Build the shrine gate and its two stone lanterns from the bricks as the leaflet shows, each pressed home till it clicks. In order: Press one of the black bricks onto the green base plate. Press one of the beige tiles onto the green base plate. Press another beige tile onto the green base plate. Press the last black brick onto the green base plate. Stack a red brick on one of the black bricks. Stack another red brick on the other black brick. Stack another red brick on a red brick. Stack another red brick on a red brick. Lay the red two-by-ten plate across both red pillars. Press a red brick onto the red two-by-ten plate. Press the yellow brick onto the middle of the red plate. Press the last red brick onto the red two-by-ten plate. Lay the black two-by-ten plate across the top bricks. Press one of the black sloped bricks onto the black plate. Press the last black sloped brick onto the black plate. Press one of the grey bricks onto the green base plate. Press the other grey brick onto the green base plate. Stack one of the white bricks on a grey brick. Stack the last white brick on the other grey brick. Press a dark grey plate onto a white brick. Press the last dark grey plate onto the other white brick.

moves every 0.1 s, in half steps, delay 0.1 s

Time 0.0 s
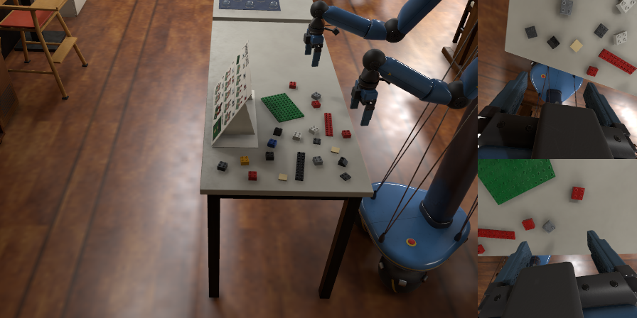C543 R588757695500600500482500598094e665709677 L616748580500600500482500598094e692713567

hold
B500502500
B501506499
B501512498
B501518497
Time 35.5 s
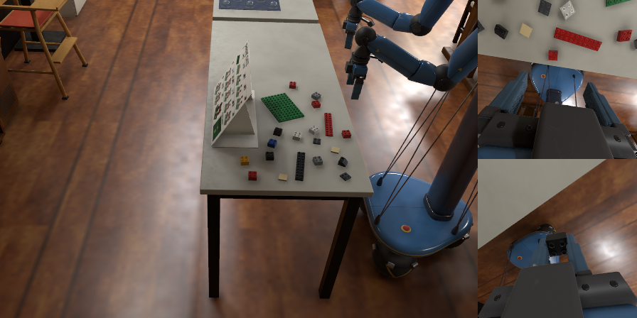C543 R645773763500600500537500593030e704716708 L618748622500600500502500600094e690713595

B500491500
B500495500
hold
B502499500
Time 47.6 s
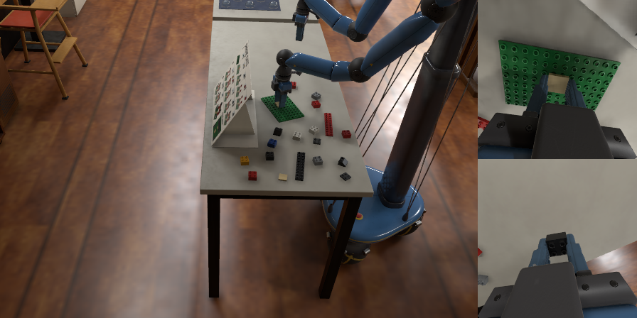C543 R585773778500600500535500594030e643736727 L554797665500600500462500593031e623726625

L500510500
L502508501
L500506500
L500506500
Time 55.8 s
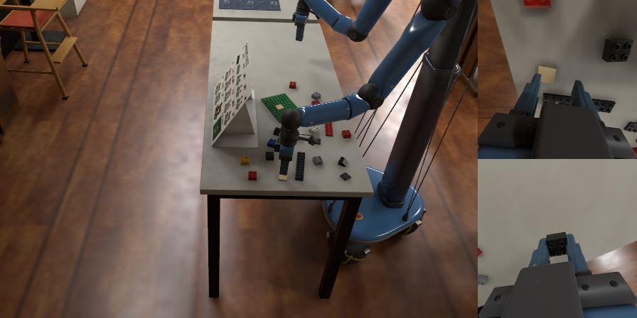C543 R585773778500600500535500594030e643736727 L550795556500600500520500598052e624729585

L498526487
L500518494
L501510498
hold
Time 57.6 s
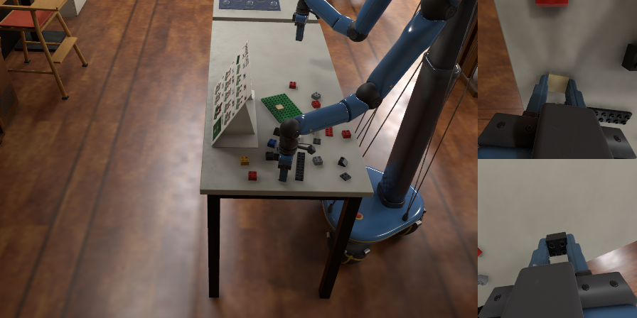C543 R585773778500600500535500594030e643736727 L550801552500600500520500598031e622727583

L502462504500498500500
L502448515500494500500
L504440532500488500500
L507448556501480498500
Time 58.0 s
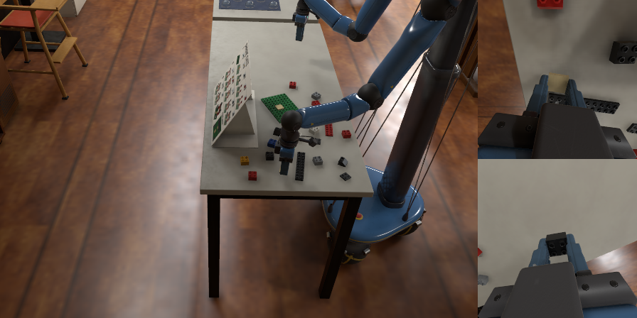C543 R585773778500600500535500594030e643736727 L550792555499600500516500599031e624728584

L511460579501476498500
L515472593501478498500
L515482595500480500500
L515488598500482500500
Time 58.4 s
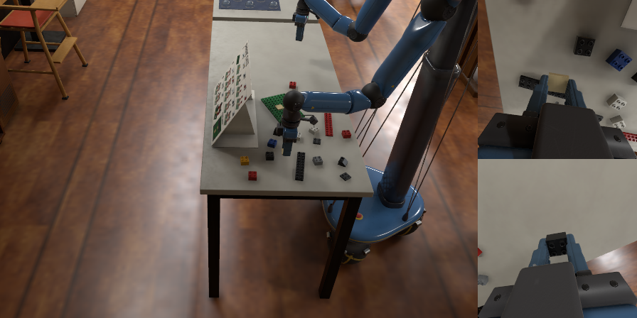C543 R585773778500600500535500594030e643736727 L552784572500600500500500600031e629732591

L514492603501484498500
L512496601501486498500
L512500598501486498500
L514502600502486501500
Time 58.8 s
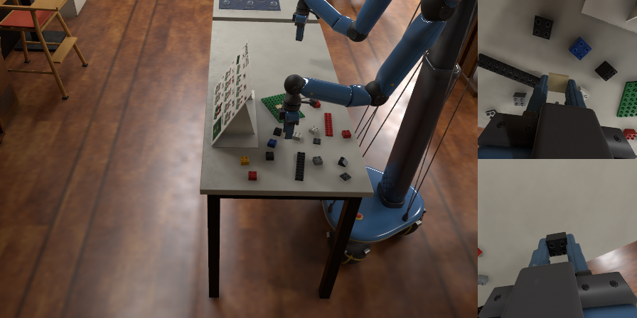C543 R585773778500600500535500594030e643736727 L555783595500600499487501599031e634735599

L515500601502488501500
L517502600501488498500
L515506598501488498500
L514508600502488501500
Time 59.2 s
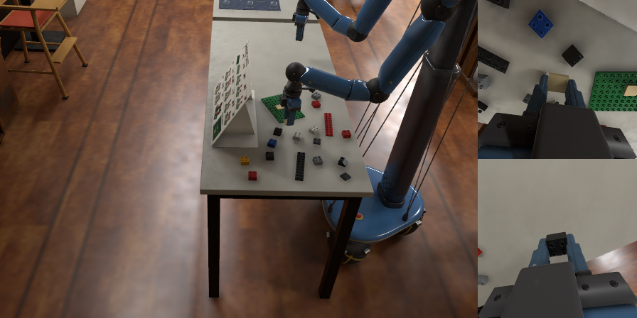C543 R585773778500600500535500594030e643736727 L559783617500600499477501597031e637736605

L511508600502488501500
L511512597501488498500
L513516594501488498500
L513516588502488501500
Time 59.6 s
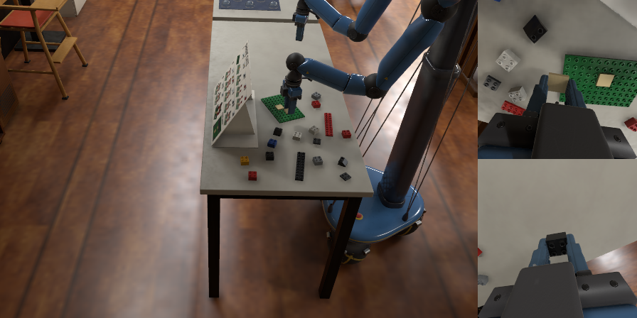C543 R585773778500600500535500594030e643736727 L561786639501600499468501595031e636735611

L513514583502490501500
L511514573502492501500
L510518565500494500500
L508522558
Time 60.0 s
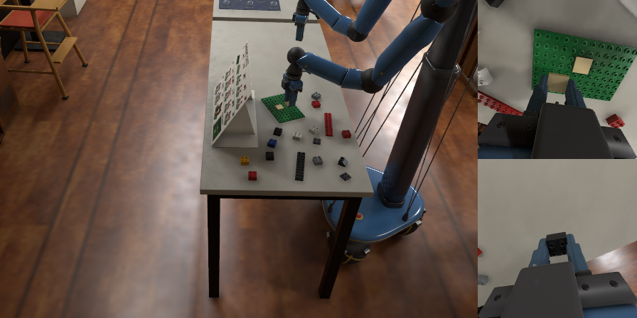C543 R585773778500600500535500594030e643736727 L564790659500600499461501592031e633732620

L506522548
L504522535503500500500
L502522525
L502522515
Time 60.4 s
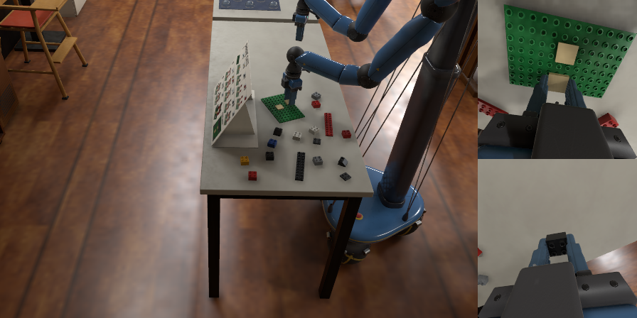C543 R585773778500600500535500594030e643736727 L565795667500600500460500592031e632731623

L502516507
L499508502
hold
hold
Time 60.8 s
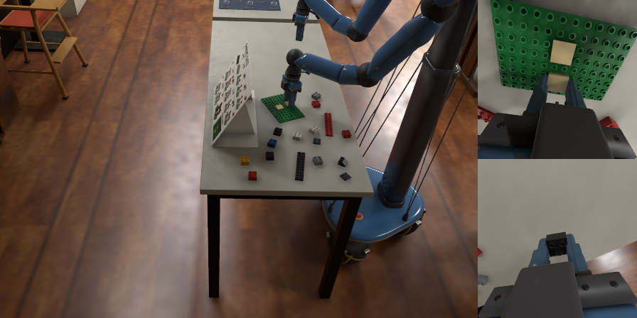C543 R585773778500600500535500594030e643736727 L565798668500600500460500592031e631730624

hold
L501500498
L503502497
hold
L500502500
hold
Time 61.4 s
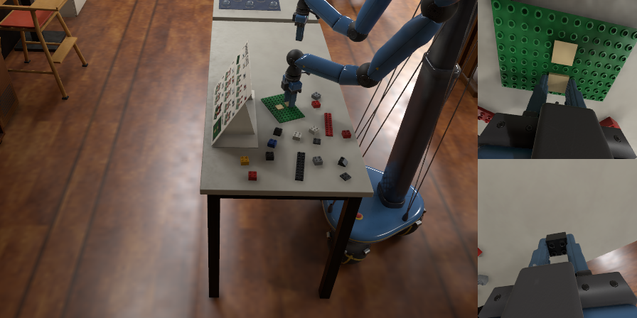C543 R585773778500600500535500594030e643736727 L565798668500600500460500592031e631731624

hold
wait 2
L500500500
L500504500
L500506500
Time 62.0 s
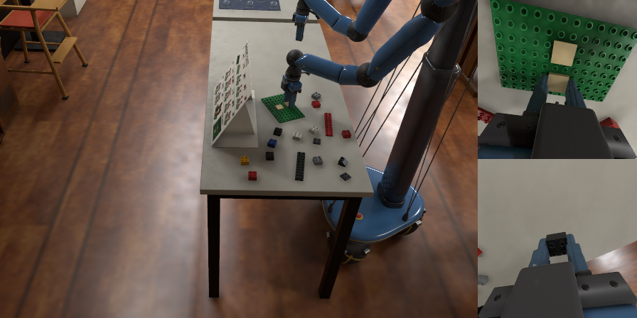C543 R585773778500600500535500594030e643736727 L565799668500600500460500592031e631730624

L500508500
L501512498
L501512498
hold
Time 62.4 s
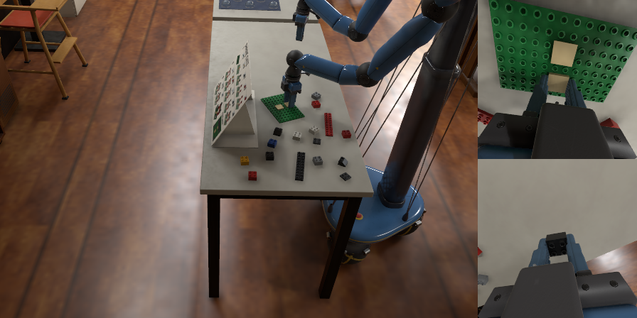C543 R585773778500600500535500594030e643736727 L565799668500600500460500592031e631730624

hold
hold
L501504498
L501500498
L501498498
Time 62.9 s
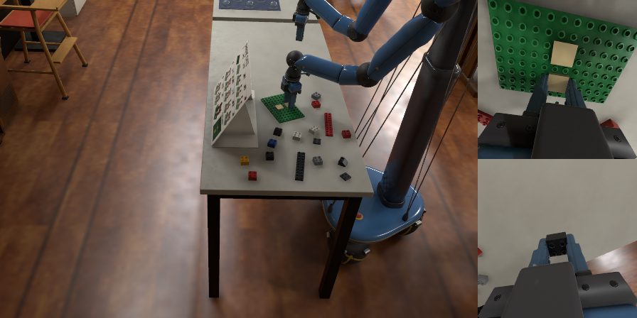C543 R585773778500600500535500594030e643736727 L565800668500600500460500592031e631730624

L502498501500500500515
L502498501500500500508
hold
hold
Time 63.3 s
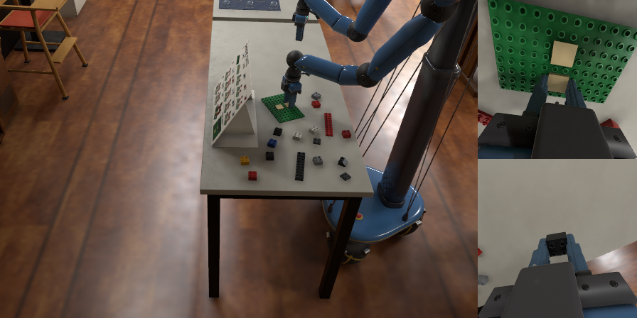C543 R585773778500600500535500594030e643736727 L565800668500600500460500592038e631730624

hold
hold
L500498500
L500492500
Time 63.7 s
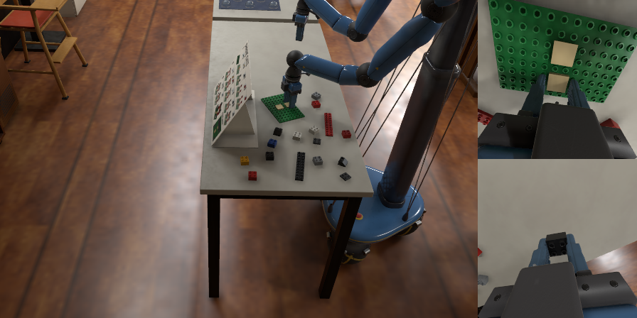C543 R585773778500600500535500594030e643736727 L565800668500600500460500592039e631730624

L500486500
L500486500
L498490499
hold
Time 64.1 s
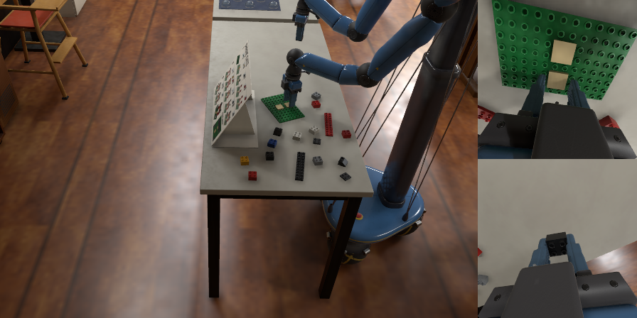C543 R585773778500600500535500594030e643736727 L565797668500600500460500592039e631731624

hold
L500500500500500500469
hold
hold
hold
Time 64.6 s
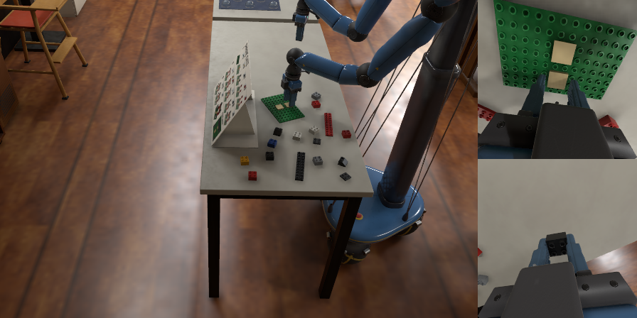C543 R585773778500600500535500594030e643736727 L565797668500600500460500592039e631730624

hold
hold
hold
hold
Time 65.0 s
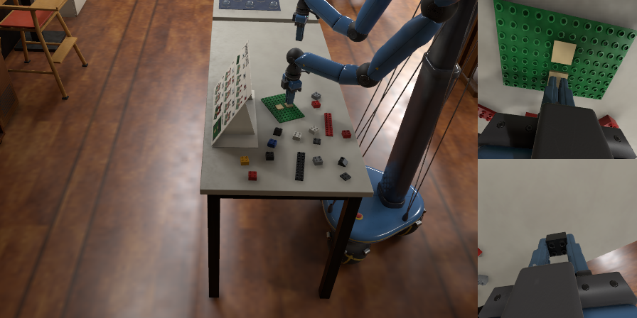C543 R585773778500600500535500594030e643736727 L565797668500600500460500592005e631730624

hold
L500506500
L500512500
L502514501
L502514501
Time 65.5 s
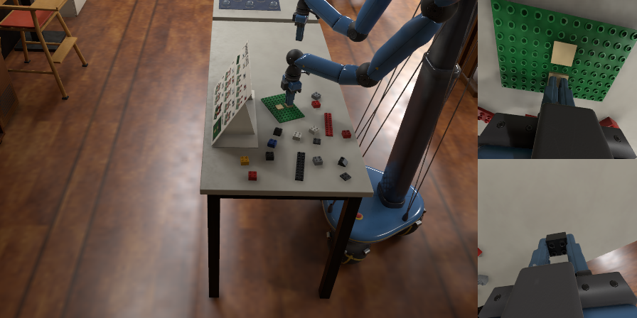C543 R585773778500600500535500594030e643736727 L565799668500600500460500592005e631730624

L501512498
L501516498
hold
hold
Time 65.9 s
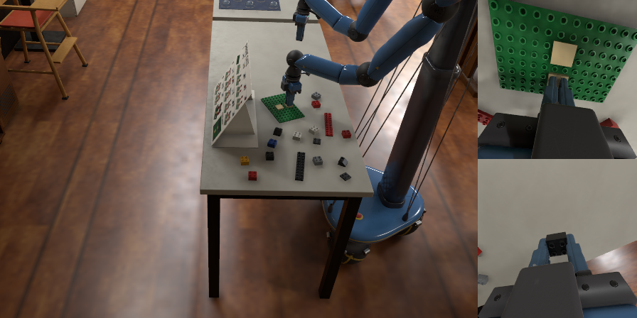C543 R586773778500600500535500594030e643736727 L565799669499600500460499592005e631730624

hold
L500498497
L500480494
L496452489500504500500
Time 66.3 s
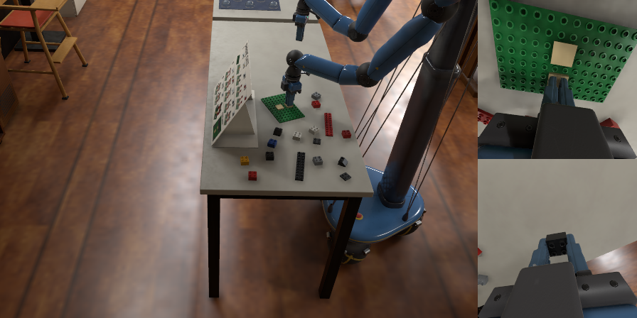C543 R585773778500600500535500594030e643736727 L565798668500600500460500592005e631731624

L493434478500508500540
L487436454500514500540
L481448430500518500540
L476466415498518499540
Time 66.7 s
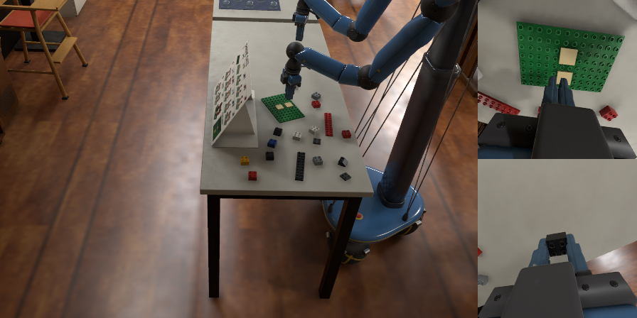C543 R585773779500600500535500594030e643736728 L562785661500600501468499595005e632731621

L471480411498516499540
L470488410500514500534
L471494408500512500500
L473500407497510500500
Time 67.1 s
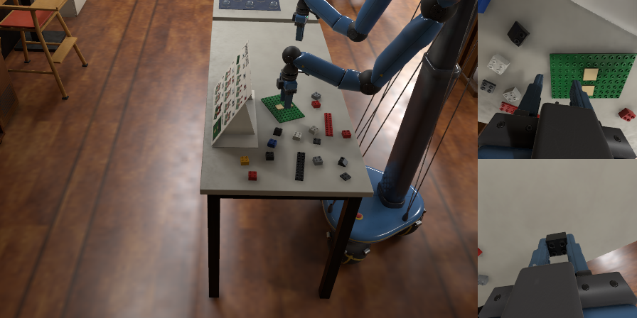C543 R585773778500600500535500594030e643736727 L556781641500600501480499598045e631733614

L473504407497510500500
L473506407500510500500
L473510407500510500500
L474512408499510502500
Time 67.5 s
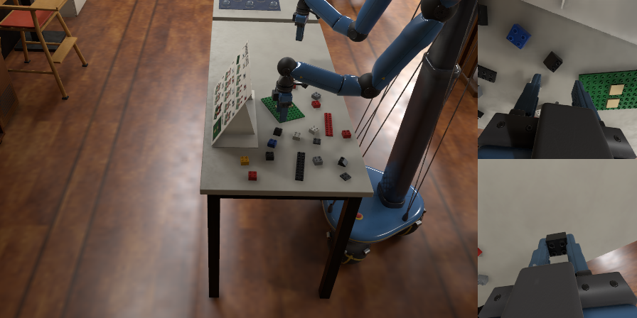C543 R585773778500600500535500594030e643736727 L549783617500600501489499599052e628732606

L473514410499510502500
L473518410499510502500
L473520413499508502500
L476524421498506499500
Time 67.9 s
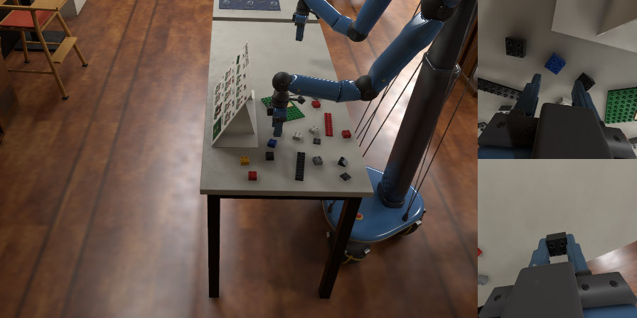C543 R585773778500600500535500594030e643736727 L544786599500600501495499600052e625731601

L481528430
L483530443499500502500
L487532454
L491532468
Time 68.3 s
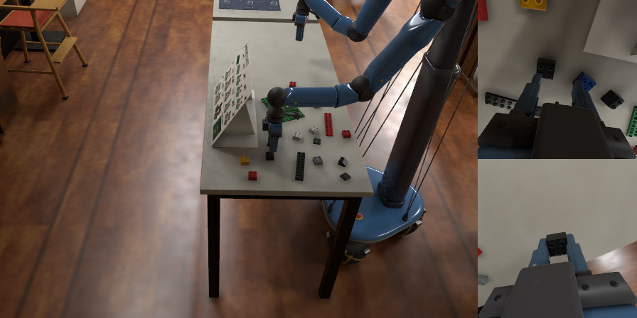C543 R585773778500600500535500594030e643736727 L539794583500600500497500600052e618727594

L494532479
L495526490
L498518496
L501510498
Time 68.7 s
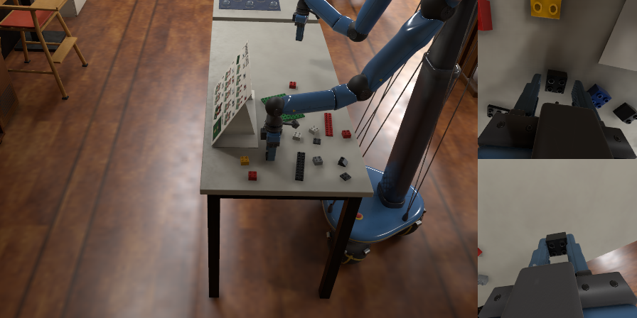C543 R585773778500600500535500594030e643736727 L539799581500600500497500600052e616725593

hold
hold
L500498500500500500460
L500500500500500500460
L500500500500500500460
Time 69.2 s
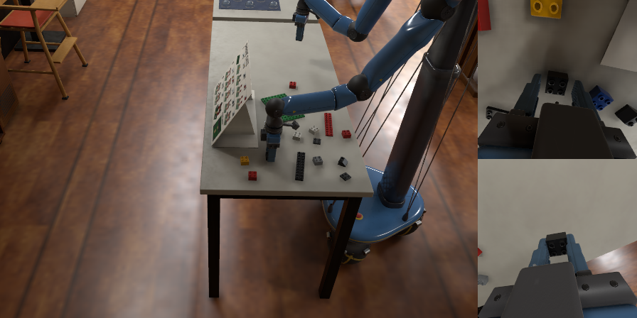C543 R585773778500600500535500594030e643736727 L539800580500600500497500600052e616725593

hold
L500498500500500500460
L500498500500500500465
hold
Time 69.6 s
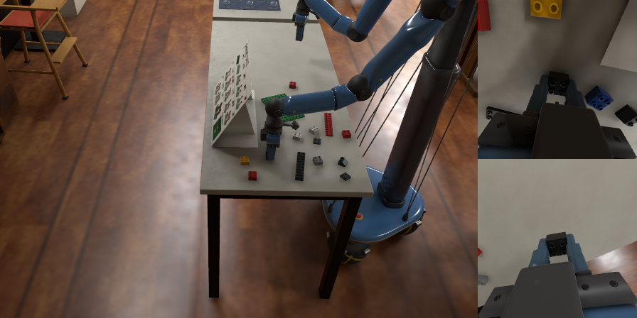C543 R585773778500600500535500594030e643736727 L539800580500600500497500600030e616725593

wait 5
R500500497500494500500
R497500492500488500500
R493500481500482500500
R488500465500474500500
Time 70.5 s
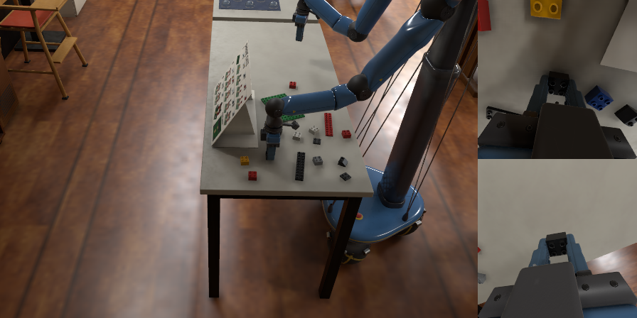C543 R585773778500600500530500595030e643736727 L539800580500600500497500600030e616725593

R481498443500470500500
R473498421500470500500
R469502411500474500500
R464506410500476500500
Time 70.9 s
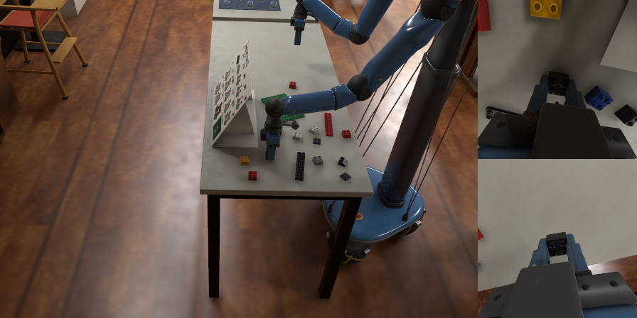C543 R580773763500600501507499600030e644737721 L539800580500600500497500600030e616725593

R463506412497478500500
R464506413497482500500
R466504412499484502500
R466502412499484502500
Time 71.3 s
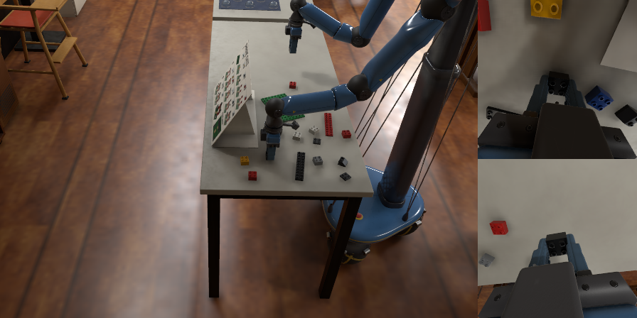C543 R572774743500600501491499600030e644738716 L539800580500600500497500600030e616725593

R466504412500484500500
R466508412500484500500
R466512412497486500500
R466514412497486500500
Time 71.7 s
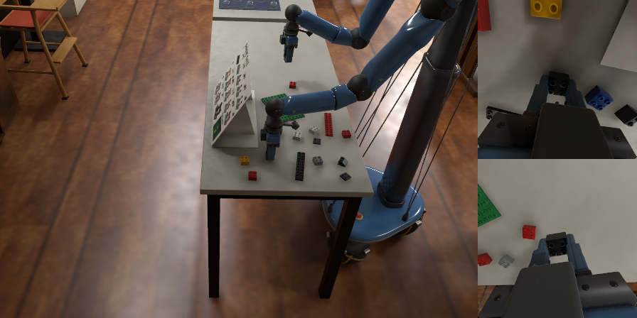C543 R565776725500600501480499598030e641737713 L539800580500600500497500600030e616725593

R467514410499486502500
R467514410499486502500
R469518411500484500500
R467522413500484500500
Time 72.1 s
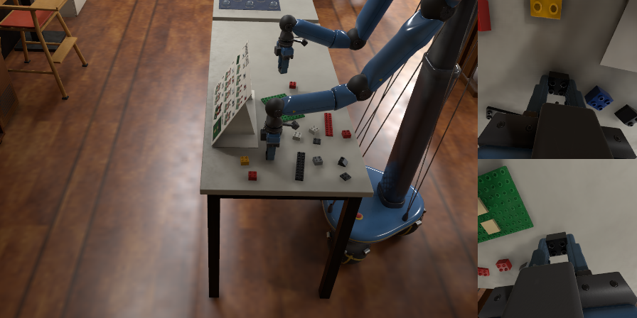C543 R558779705500600501469499595030e636736708 L539800580500600500497500600030e616725593

R466524417499490502500
R468526424499494502500
R473526434
R476526442
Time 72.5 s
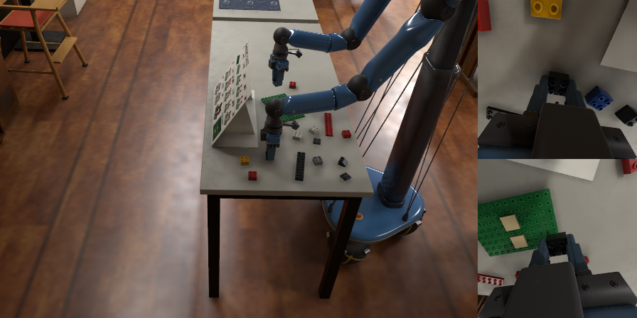C543 R550785686500600501461499592030e628733702 L539800580500600500497500600030e616725593

R483528453
R486530464
R490530475
R493528483
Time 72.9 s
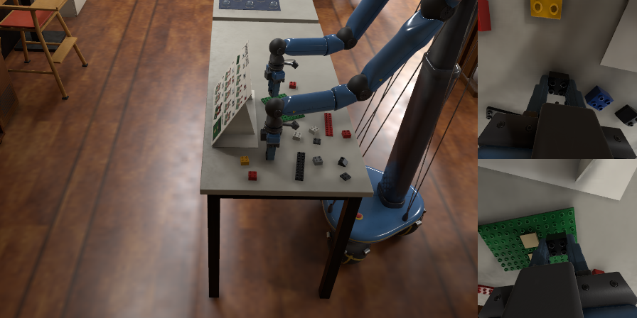C543 R546792674500600501461499592030e622729696 L539800580500600500497500600030e616725593

R497522492
R500516497
R501508498
hold
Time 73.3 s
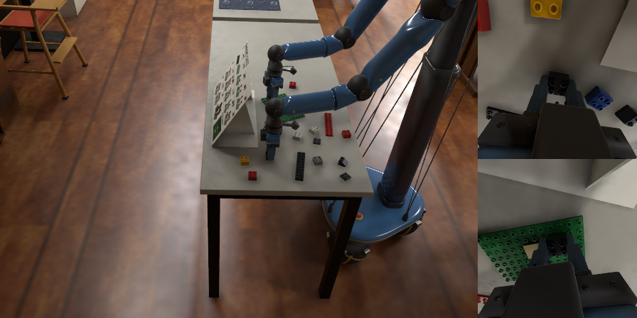C543 R545797673500600501461499592030e621728696 L539800580500600500497500600030e616725593

hold
R502500501498498499500
R500500503
hold
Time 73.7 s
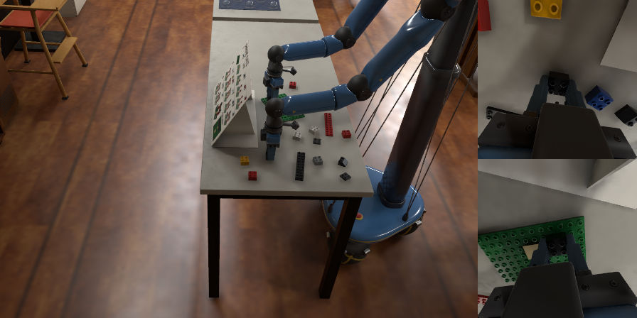C543 R545797673500600500460500592030e621728696 L539800580500600500497500600030e616725593

R500502500
R500504500
R502504501
R502504501
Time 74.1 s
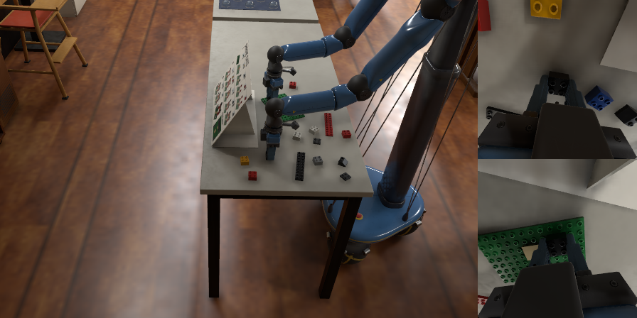C543 R545798673500600500460500592030e621728696 L539800580500600500497500600030e616725593

R502506501
hold
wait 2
R501508498
R501508498501502498500
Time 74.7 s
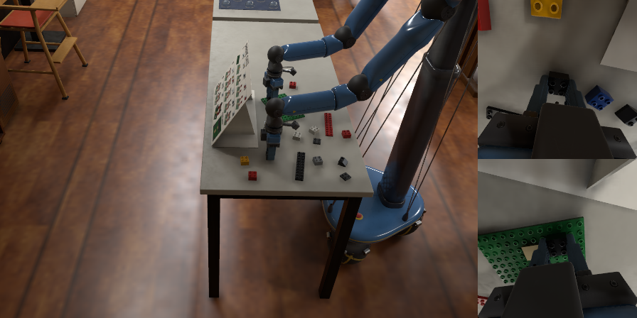C543 R545798673500600500460500592030e621728696 L539800580500600500497500600030e616725593

hold
hold
R501502498
R503498500
R502496501 L500500500
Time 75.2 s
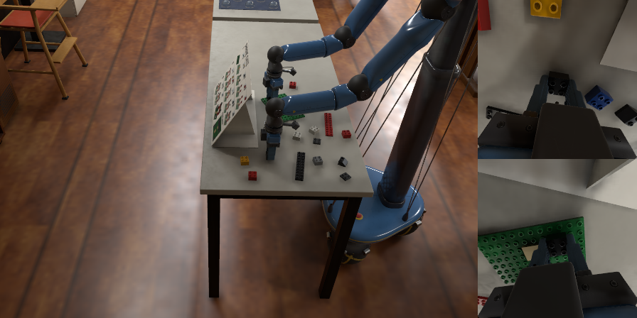C543 R545798673500600500461500592030e621728696 L539800580500600500497500600030e616725593

R500496500
hold
hold
hold
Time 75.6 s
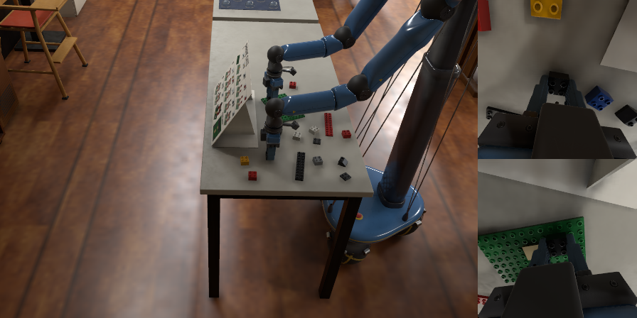C543 R545797673501600500461500592030e621728696 L539800580500600500497500600030e616725593

R500502500
R501504498
R501504498
R500506500
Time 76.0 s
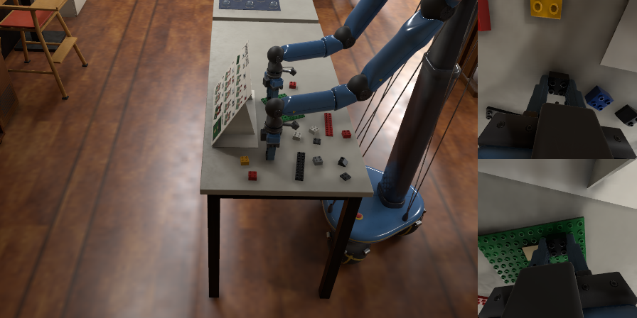C543 R545798673501600500461500592030e621728696 L539800580500600500497500600030e616725593

R500508500
hold
hold
R500512500
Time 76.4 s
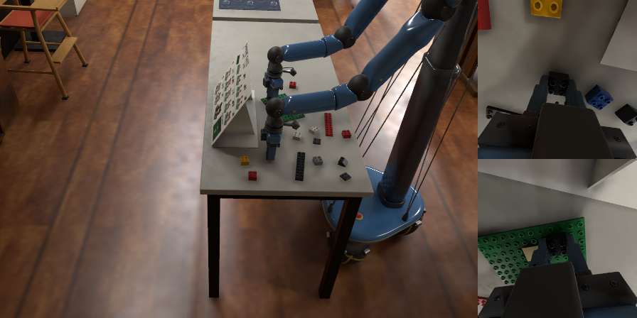C543 R545798673500600500461500592030e620728696 L539800580500600500497500600030e616725593

R502514501
R500516500
R500516500
R500518500
